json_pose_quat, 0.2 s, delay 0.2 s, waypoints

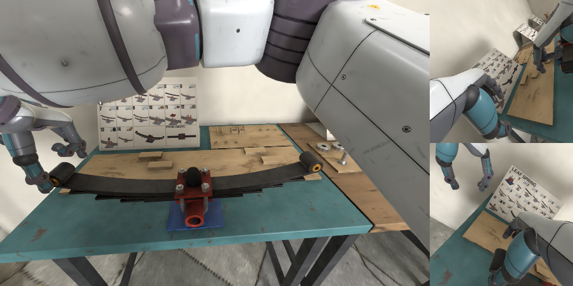R 590 312 150, 0 0 -100, 100 -2 0, 62, tips 21 2 154, 22 114 154, 9 54 93. L 711 493 185, 17 -20 -97, -63 73 -26, 57, tips 21 -19 153, 30 -97 155, 6 -96 155. Base. Head -4 31. Camera 271 -6 389, 85 -6 -52, -7 -100 0
{"right": {"position": [0.590, 0.312, 0.150], "rotation": [0.000, 0.715, 0.700, -0.001], "gripper": 0.062, "thumb": [0.021, 0.002, 0.154], "index": [0.022, 0.114, 0.154], "middle": [0.009, 0.054, 0.093]}, "left": {"position": [0.711, 0.493, 0.185], "rotation": [0.046, -0.345, 0.929, -0.124], "gripper": 0.057, "thumb": [0.021, -0.019, 0.153], "index": [0.030, -0.097, 0.155], "middle": [0.006, -0.096, 0.155]}, "base": [0.000, 0.000, 0.000], "head": [-0.070, 0.542]}

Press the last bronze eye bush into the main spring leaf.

{"right": {"position": [0.581, 0.311, 0.154], "rotation": [0.000, 0.713, 0.701, 0.000], "gripper": 0.077, "thumb": [0.021, -0.009, 0.153], "index": [0.022, 0.125, 0.154]}, "left": {"gripper": 0.078, "thumb": [0.021, -0.007, 0.154], "index": [0.030, -0.109, 0.155], "middle": [0.006, -0.109, 0.155]}}
